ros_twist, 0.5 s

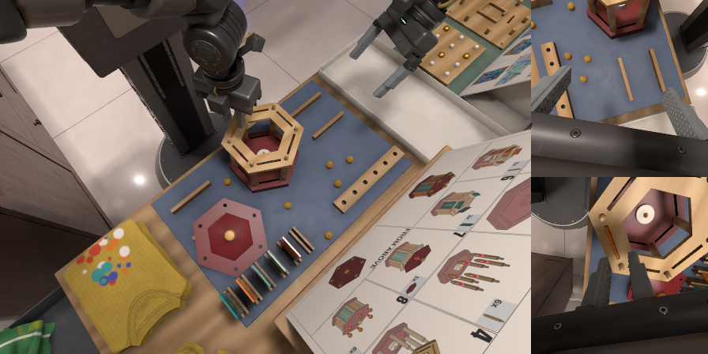R 377 -22 203, 1 0 -100, 91 41 1, 22. L 493 252 230, -15 -54 -83, -88 45 -13, 110. Base. Camera 666 -186 703, -28 23 -93, 67 74 -1

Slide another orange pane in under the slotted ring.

right_twist: {linear: {x: 0.076, y: -0.026, z: 0.003}, angular: {x: 0.00, y: 0.00, z: -0.70}}
right_gripper: {position: 0.022}
left_twist: {linear: {x: 0.000, y: 0.000, z: 0.000}, angular: {x: 0.00, y: 0.00, z: 0.00}}
left_gripper: {position: 0.110}
cmd_vel: {linear: {x: 0.000, y: 0.000}, angular: {z: 0.000}}
